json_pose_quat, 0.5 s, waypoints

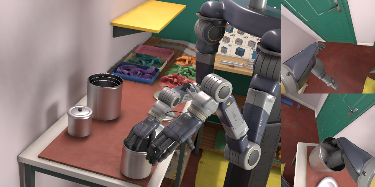R 418 -1 103, 6 2 -100, 93 35 7, 84, tips 10 7 127, 21 107 124, 5 105 125, -12 108 121, -25 103 103. L 456 301 301, 0 0 -100, -98 -19 0, 96, tips 15 29 113, 21 -123 113, 4 -123 114, -13 -124 111, -29 -119 91. Base. Camera 896 1106 910, -34 -84 -42, -94 33 9
{"right": {"position": [0.418, -0.001, 0.103], "rotation": [0.020, 0.570, 0.821, 0.028], "gripper": 0.084, "thumb": [0.010, 0.007, 0.127], "index": [0.021, 0.107, 0.124], "middle": [0.005, 0.105, 0.125], "ring": [-0.012, 0.108, 0.121], "little": [-0.025, 0.103, 0.103]}, "left": {"position": [0.456, 0.301, 0.301], "rotation": [0.002, 0.770, -0.638, 0.001], "gripper": 0.096, "thumb": [0.015, 0.029, 0.113], "index": [0.021, -0.123, 0.113], "middle": [0.004, -0.123, 0.114], "ring": [-0.013, -0.124, 0.111], "little": [-0.029, -0.119, 0.091]}, "base": [0.000, 0.000, 0.000]}

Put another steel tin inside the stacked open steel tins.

{"right": {"position": [0.418, -0.002, 0.114], "rotation": [0.021, 0.570, 0.821, 0.029], "gripper": 0.096, "thumb": [0.027, -0.041, 0.107], "index": [0.022, 0.120, 0.116], "middle": [0.002, 0.133, 0.113], "ring": [-0.014, 0.121, 0.115], "little": [-0.033, 0.116, 0.093]}, "left": {"thumb": [0.014, 0.030, 0.113], "ring": [-0.012, -0.123, 0.111], "little": [-0.029, -0.120, 0.089]}}
